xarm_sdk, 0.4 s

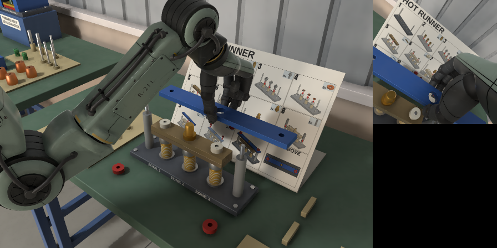R 541 190 214, 2 0 -100, 80 60 2, 37, tips 20 25 149, 31 81 150, 10 82 149, -14 51 67. Base. Camera 341 -407 597, 16 81 -56, 98 -20 -1
arm.set_servo_cartesian([541.0, 190.3, 214.3, 179.1, 0.4, 127.0])
arm.set_gripper_position(273)
arm.move_thumb(20.3, 25.4, 148.7)
arm.move_index(31.4, 81.3, 149.7)
arm.move_middle(9.7, 81.7, 149.3)
arm.move_ring(-14.3, 51.3, 67.2)
base.move(0.0, 0.0, 0.0)

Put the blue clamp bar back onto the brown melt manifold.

arm.set_servo_cartesian([486.3, 235.3, 198.6, 179.3, 0.0, 127.1])
arm.set_gripper_position(165)
arm.move_thumb(26.2, 74.6, 129.5)
arm.move_index(27.5, 55.3, 140.7)
arm.move_middle(7.3, 57.5, 138.5)
arm.move_ring(-14.3, 51.3, 67.1)
